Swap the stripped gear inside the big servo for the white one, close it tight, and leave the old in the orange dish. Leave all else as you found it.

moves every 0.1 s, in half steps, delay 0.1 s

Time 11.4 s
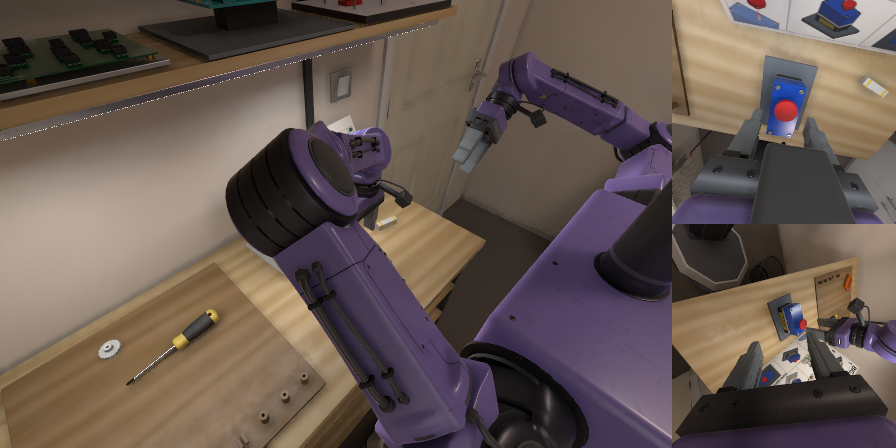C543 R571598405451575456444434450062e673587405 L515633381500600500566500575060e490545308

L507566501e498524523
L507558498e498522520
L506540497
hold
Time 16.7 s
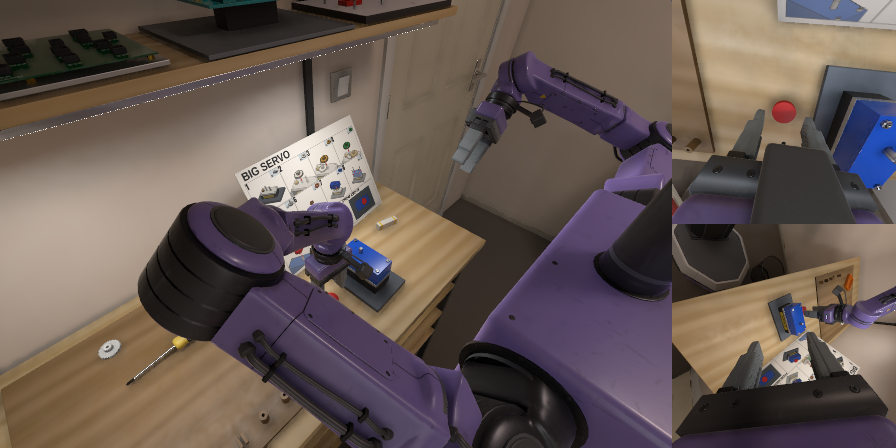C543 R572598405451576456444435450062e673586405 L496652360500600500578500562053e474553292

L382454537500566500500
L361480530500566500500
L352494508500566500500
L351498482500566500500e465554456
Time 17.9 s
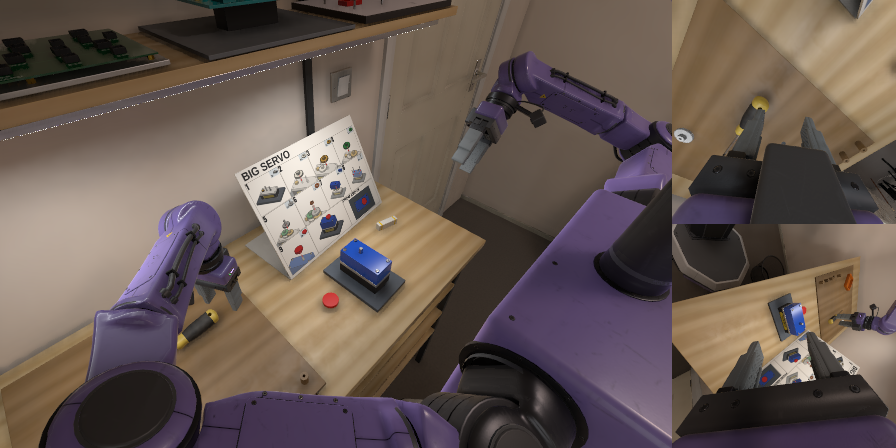C543 R571598405451576456444435450062e673586405 L436646343501600500594499466053e462573264

L379502409499556501500
L384500416499554501500
L399500429500546503500
L421500444501536501500
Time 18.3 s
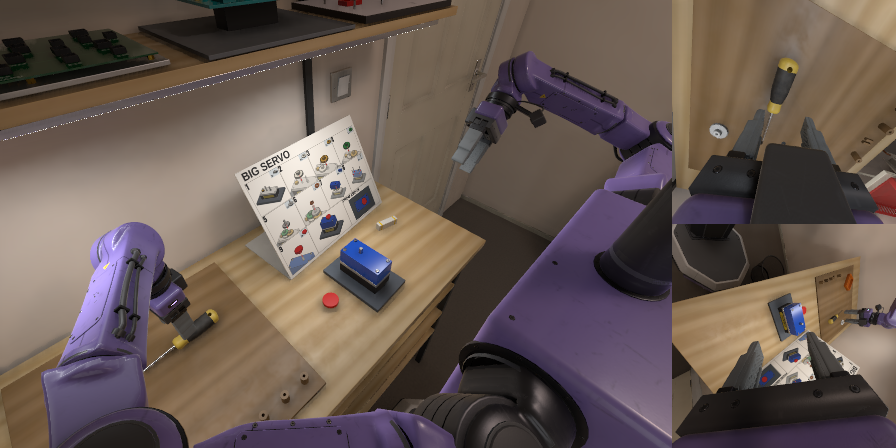C543 R571598405451576456444435450062e673586405 L418646329501600500580499441053e462577259

L451500464501524501500
hold
L490500493
hold
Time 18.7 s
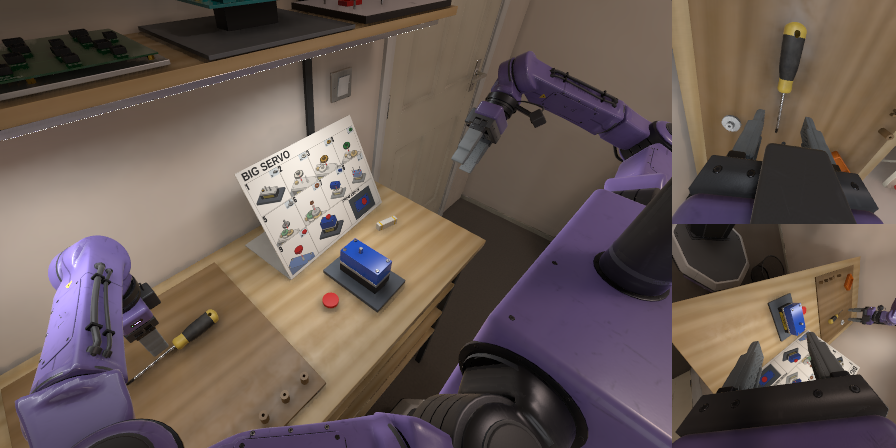C543 R571598405451576456444435450062e673586405 L412646325500600500574500433053e462578258

hold
L500500500
L503500503
L513504518e497506509
L525512535500498500500
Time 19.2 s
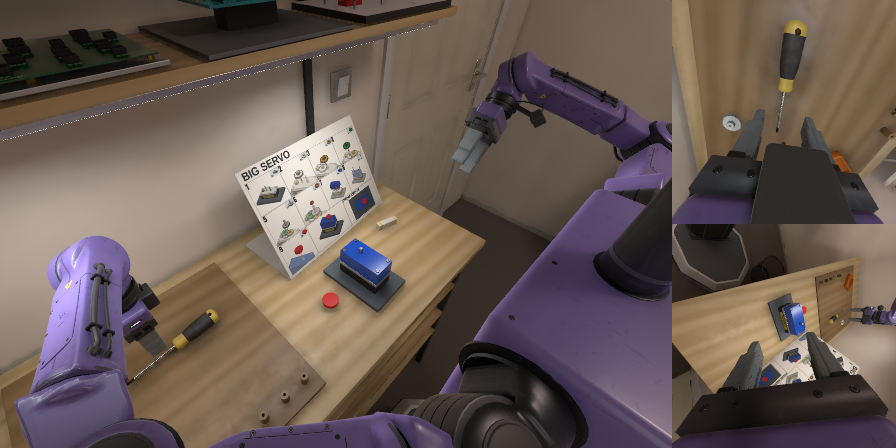C543 R571598405451576456443435450062e673586405 L412646325500600500574500433053e462578258

L531532543
L529554539
L520576528
L510588513
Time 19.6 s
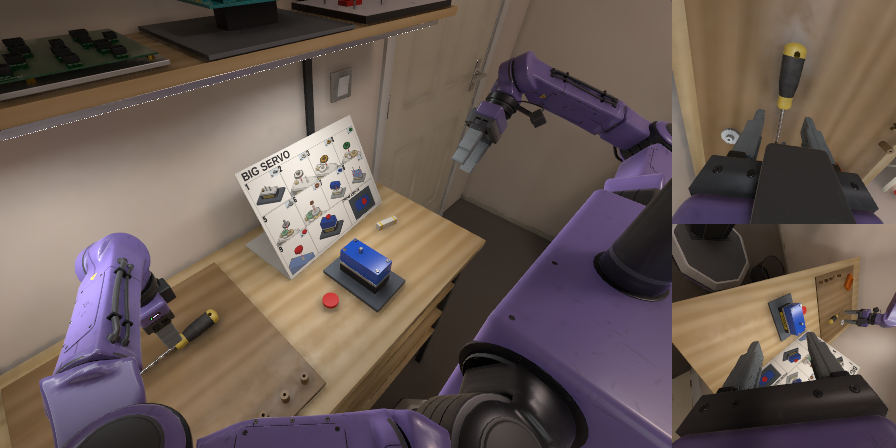C543 R571599405451576456444435450062e673586405 L417653331500600500574500433053e461579262

L504584504500500500500
L501570501
L500546500
hold
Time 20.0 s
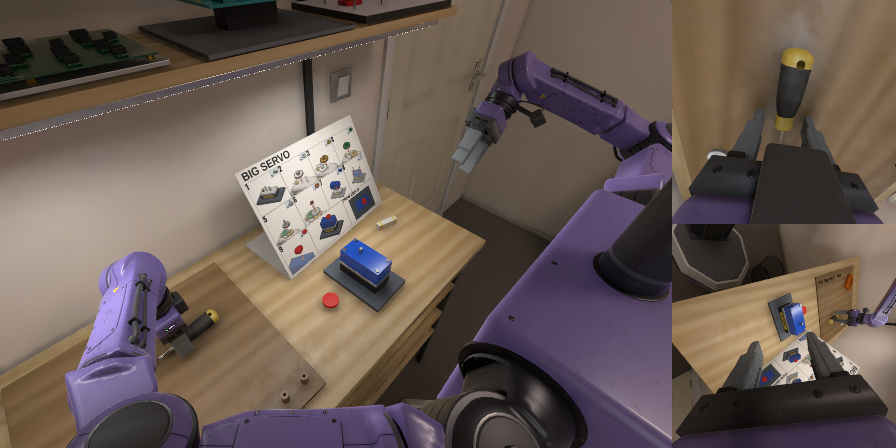C543 R571598405451576456443435450062e673586405 L417665332500600500574500433053e460583265

hold
hold
hold
L500500500500500500460
L500500500500500500460
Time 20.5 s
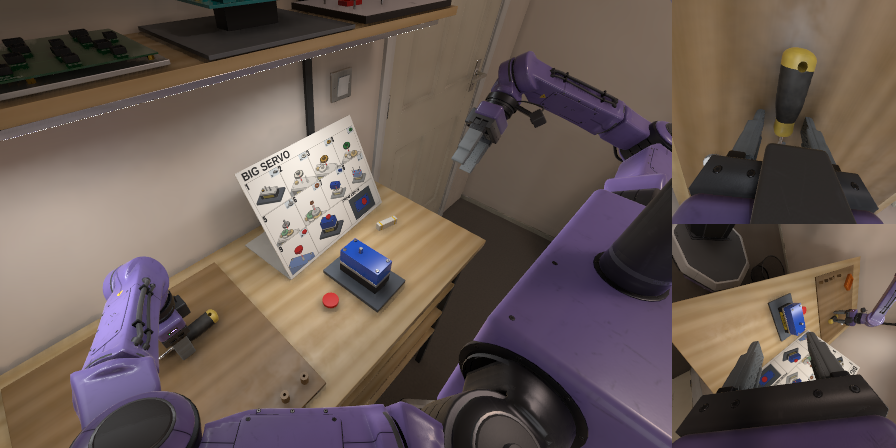C543 R571598405451576456444435450062e673586405 L417666332500600500574500433053e460583265

L500500500500500500460
L500500500500500500473
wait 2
L500472500e500496494
L501442501e503486486
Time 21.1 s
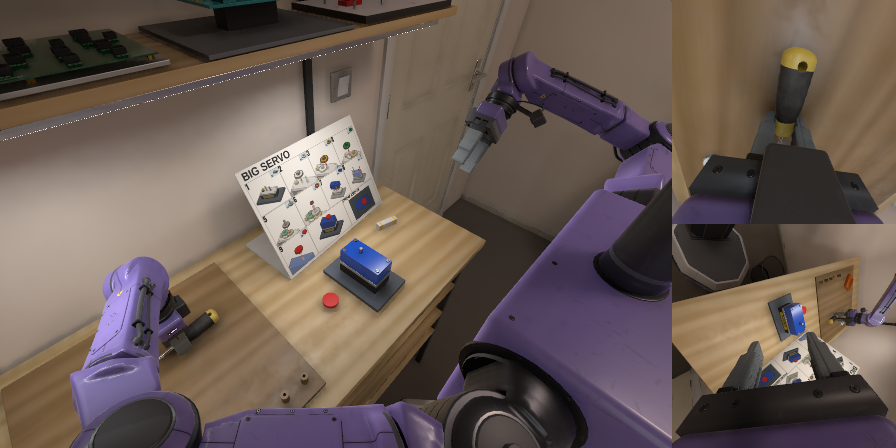C543 R571598405451576456444435450062e673586405 L417666332500600500574500433026e460583265

L504402501503504494500e504476482
L509374503507506487500
L523358508509512479500
L539354518514514474500
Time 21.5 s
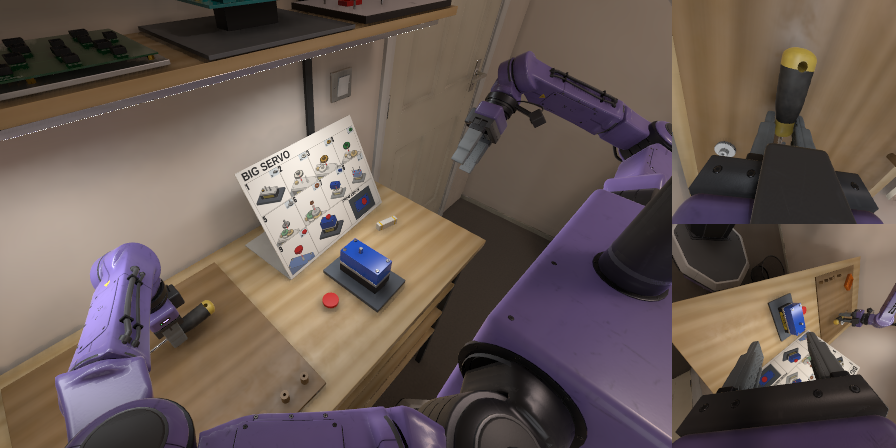C543 R571599405451576456444435450062e673586405 L418652332503600502573499432026e461579262

L566364530515518470500
L591380540516518469500
L616406550516518471500e504480493
L633428558516516471500
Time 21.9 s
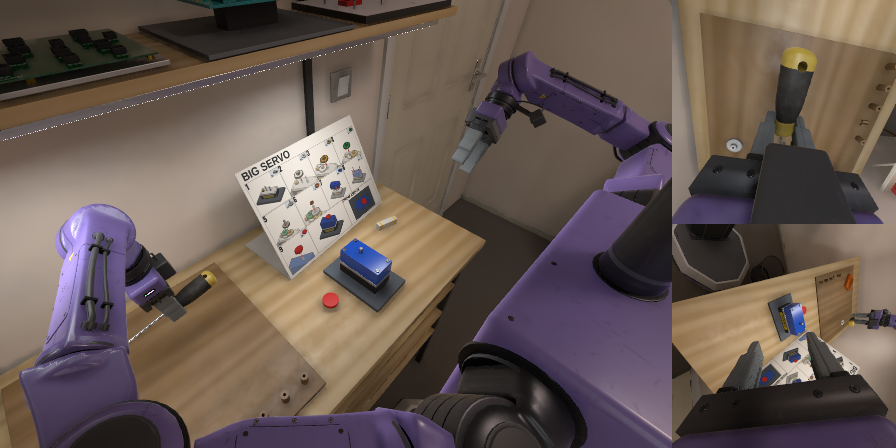C543 R571598405451576456443435450062e673586405 L427632337518598509567494426026e463573260

L643448562516516474500
R497500497 L646460565516514474500
R481496491500504500500 L649466565516514474500
R460490478500508500500 L650468566516514474500
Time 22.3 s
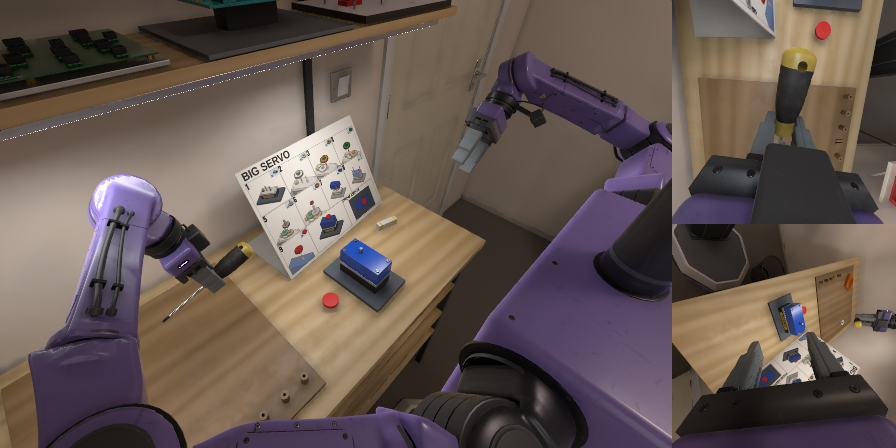C543 R571598404451576456443435450062e673586406 L449624346532594515560493420026e463572260

R433484463500514500500 L650468566519514474500e499498516
R413478452500518500500 L650468566519514474500e498502520
R395474444500520500500 L649468565519512474500e498500526
R387470439501522501500 L650468563518512476500e498498531
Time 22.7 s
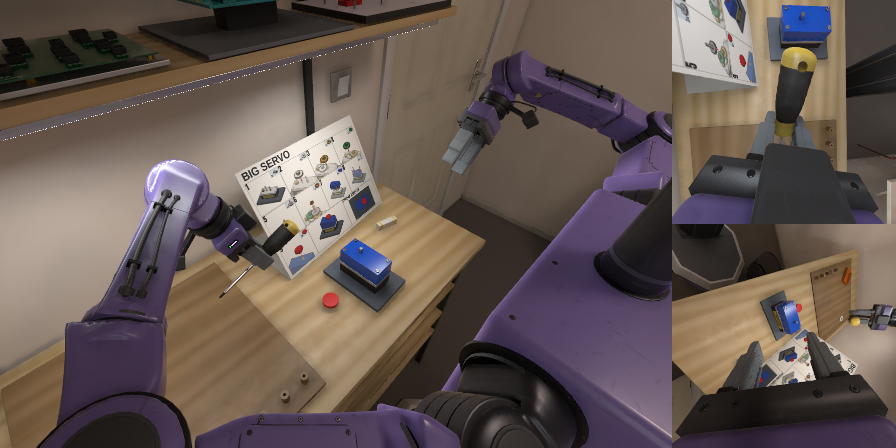C543 R561596399449576460440435454062e667577409 L471619356544587520553493415026e463571263

R384470436501524501500 L650466563519512477500e498498537
R384470436500524503500 L650466563519512477500
R388470437500524503500 L647468563521510478500
R395472442500522503500 L639470561521510478500
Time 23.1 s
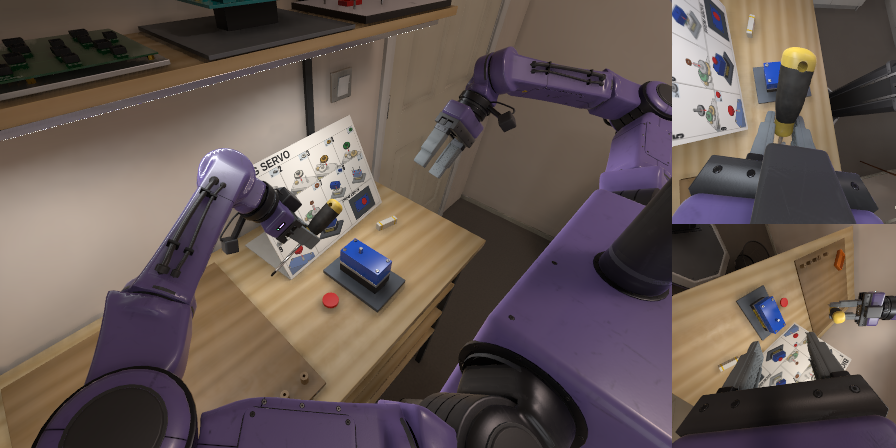C543 R544592390445576466434436461062e655563411 L494614366556579525546495411026e463571269

R411478451500518503500 L619474553518508481500
R431482462499514504500e442452494 L594478540515506484500
R456488477499510504500e463474498 L561484525
hold
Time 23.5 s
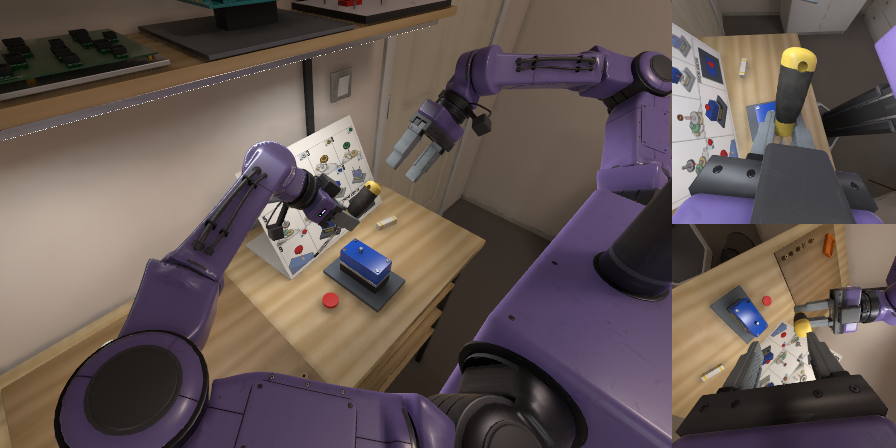C543 R530588383442576472431435467062e645553411 L511610374564571529542499409026e463570275

L516496507
hold
hold
L500500500
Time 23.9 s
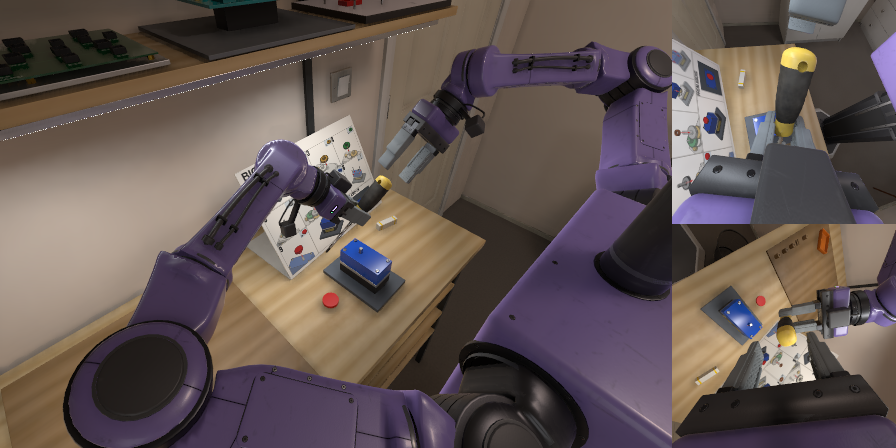C543 R528588382440575473431434469062e644553411 L514610375565570530542500409026e463570275

R497502497
R484520490
R467540482
R450562474
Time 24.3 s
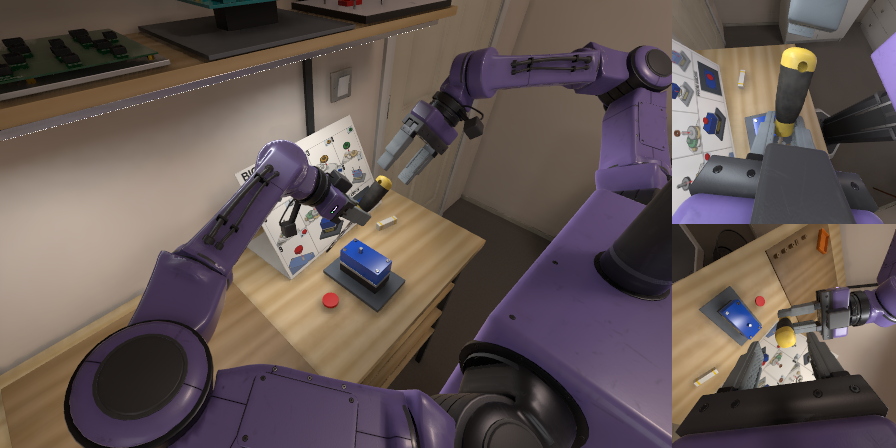C543 R527590381440575473432434469062e642552411 L514610375565570530542500409026e463570275

R438574469
R440574470
R448564473
R467544482
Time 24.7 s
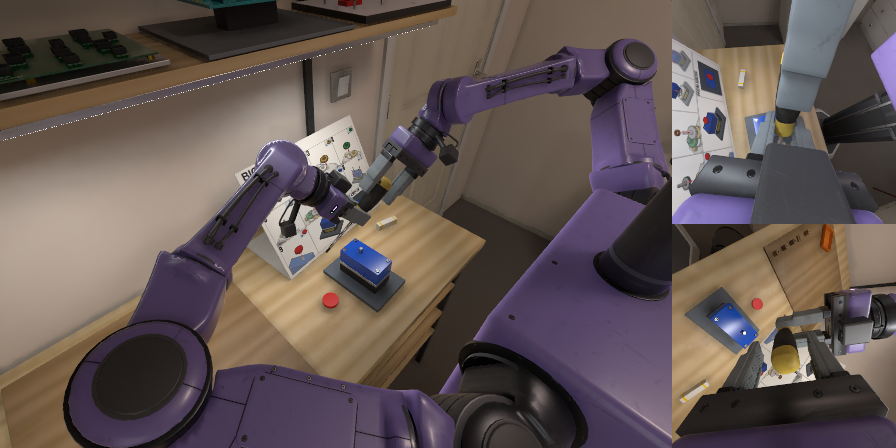C543 R517601376441576472431434469062e631549411 L514610375565570530542500409026e463570275

Re476502502
hold
R499502499
hold
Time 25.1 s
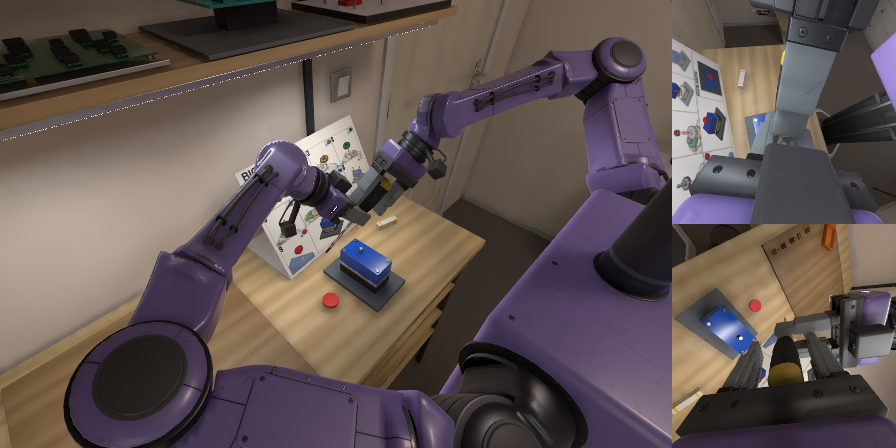C543 R515604375440575473432434469062e628550412 L514610375565570530542500409026e463570275

R499500499500500500460
R499500499500500500460
R500500500500500500460
R501500501500500500490
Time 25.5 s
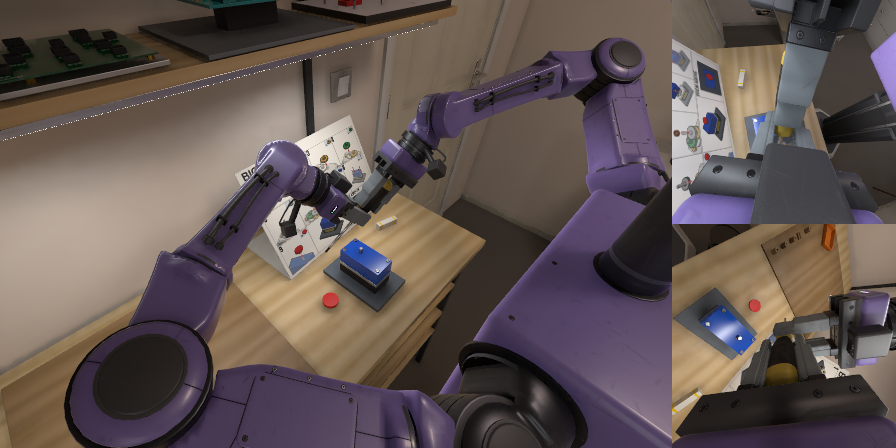C543 R515604375440575472432434468031e628550412 L514610375565570529541499409026e463570276

R501500501500500500490
R501500501499500499490
hold
hold
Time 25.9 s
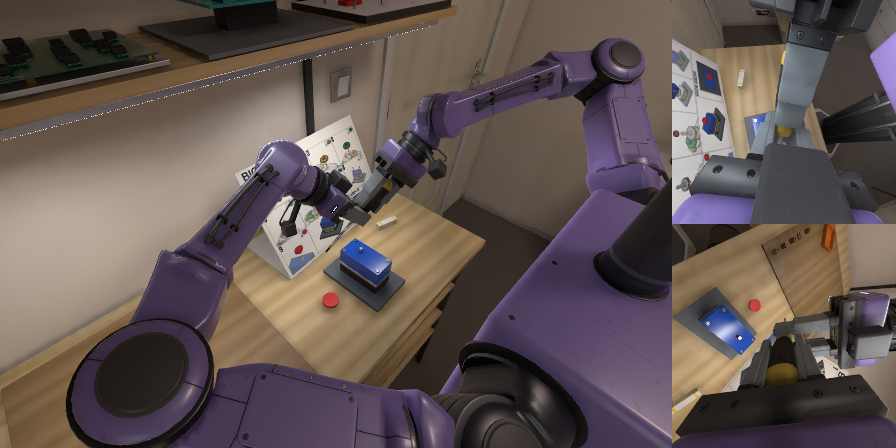C543 R515604375440575472432434468031e628550412 L514610375565570530542499409026e463570276

hold
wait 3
L499498499503500500540
L499498499503500500540
R501500499 L499498499500500500540
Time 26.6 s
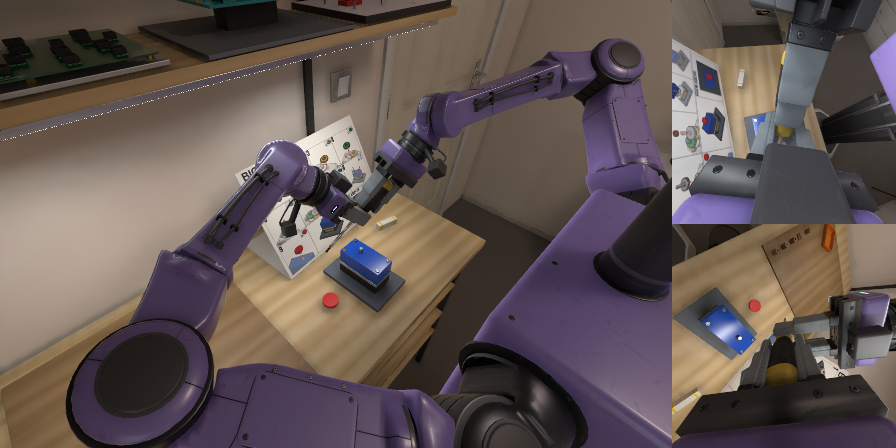C543 R515604375440575472432434468031e628550412 L514610375565570530542500409047e463570275

L500500500500500500523
hold
hold
hold
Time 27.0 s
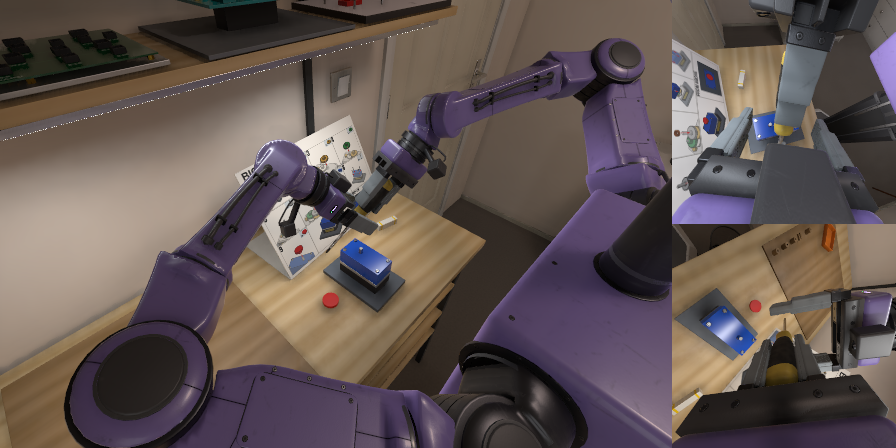C543 R515604375441575472431434469031e628550412 L514610375565570530542500409085e463570275

hold
L484482490
L464464482
L441444469
R501500499500502497500 L428440459496494499500
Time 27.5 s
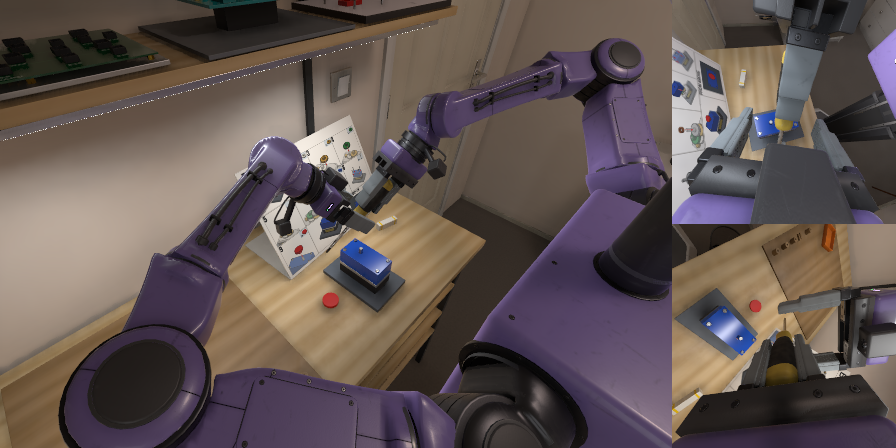C543 R515604375441575472431434469031e628550412 L510606373565570530542500409085e463569273

R506504494500514483500 L437460459481476493500e502494452
R512508487496526466500 L455490466466456489460e503494456
R518510481495536453500 L477522472454440484460
R521512478495542448500 L490542476449430481460
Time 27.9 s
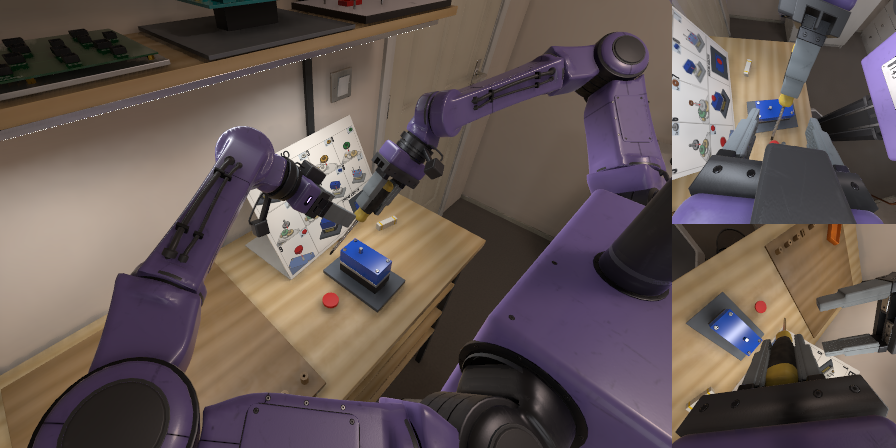C543 R517605374448582476421444477030e625545408 L502602367563571532557486419045e464568266

R522510480497546448500 L497554477449426479460
R522510480500548448500 L499560477450426477460
R522510480502550449500e442444428 L502564477451426478500
R524510478506552450500e439452425 L502566477453424477500
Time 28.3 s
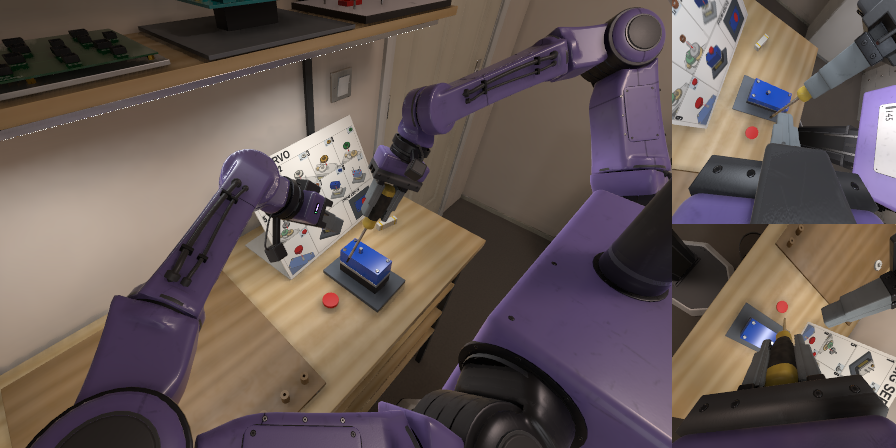C543 R520607370469594486405468500030e617534397 L501611364557573536580461454000e464567260

R524510478507552452500 L502566477454424476500
R522510480510552455500 L502566477456422474500
R521512481512546459500 L502564477458422474500e506498470
R518516484512538467500 L502564480460422473500e505500474
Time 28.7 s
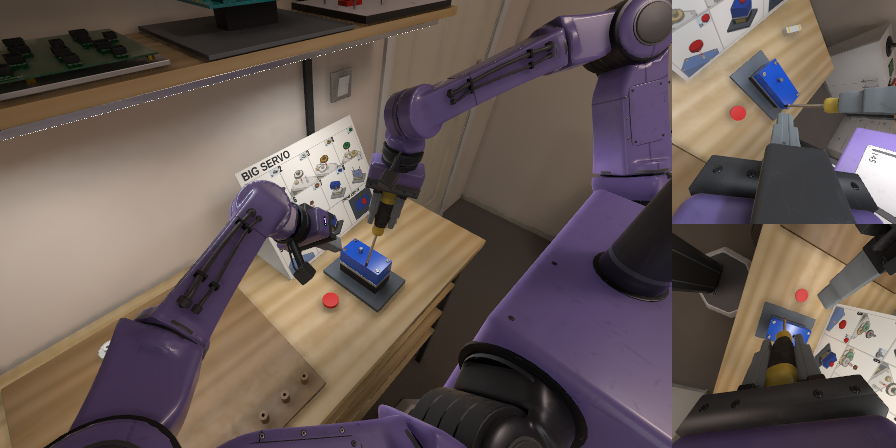C543 R524609367491599495404492526030e607528385 L502621361551576541583444500000e465567255

R513514490509526479500 L504564484461422471500
L505566489463424470500
L511574494467432474500
L516584501474442478500
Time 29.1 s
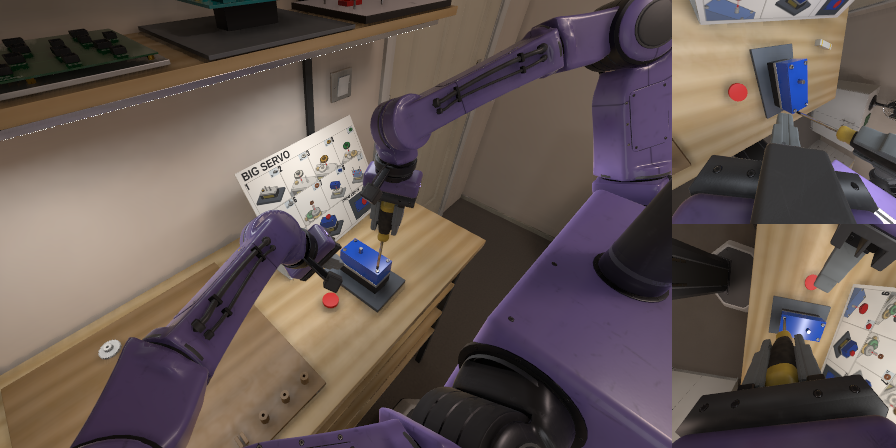C543 R525610366500600500407500536030e603527380 L502631358545577545565437543000e466566254

L524598512483462486500
L530608523491478492500e488504574
L530600526
L527582526
